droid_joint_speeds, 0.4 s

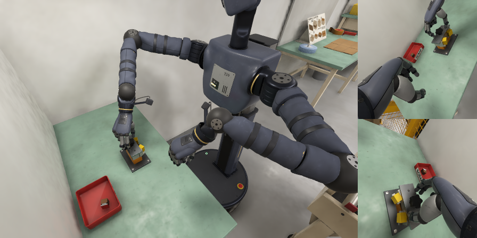R joints 106 38 -120 102 83 -33 26, 561 -94 121, 0 0 -100, 71 70 -1, 55, tips 15 12 124, 24 82 125, 6 82 125, -10 40 66, -21 39 59. L joints 83 62 -75 128 71 -68 36, 466 167 202, 0 0 -100, -84 54 0, 22, tips 15 -21 124, 16 -73 125, 7 -43 74, -10 -40 66, -22 -39 59. Torso joints 725. Base. Camera 688 466 737, -43 -60 -68, -81 59 -1

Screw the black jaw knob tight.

[-0.71, 0.06, 0.98, -0.51, 0.99, -0.73, -2.33, 0.42, 0.000, 0.000, 0.000, 0.000, 0.000, 0.000, 0.000, 0.000, 0.000, 0.000, 0.000, 0.000, 0.000, 0.000, 0.000, 0.00, 0.00, 0.01, 0.00, 0.01, 0.00, -0.01, 0.77, 0.000, 0.000, 0.000, 0.000, 0.000, 0.000, 0.000, 0.000, 0.000, 0.000, 0.000, 0.000, 0.000, 0.000, 0.000, -0.003, 0.000, 0.000, 0.000]
